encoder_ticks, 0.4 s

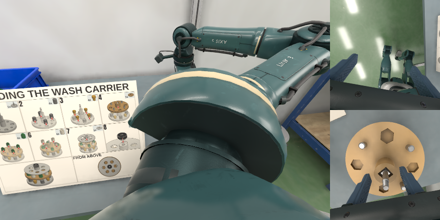R joints 77 133 -80 119 -83 86 -33, 145 -560 139, 0 -1 -100, 34 -94 1, 60. L joints 157 43 -121 99 138 -103 48, 353 221 407, 0 0 -100, 0 -100 0, 110. Torso joints 321. Base. Head -72 42. Camera 55 -80 475, 23 -71 -67, -95 -31 0
2925,3562,1140,3404,1108,3028,1669,60,3839,2536,670,3176,3617,874,2598,110,321,0,0,2048,1229,2526

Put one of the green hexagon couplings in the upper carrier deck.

2895,3506,1277,3292,1157,3136,1704,44,3839,2536,670,3177,3617,875,2599,110,321,0,0,2048,1230,2526
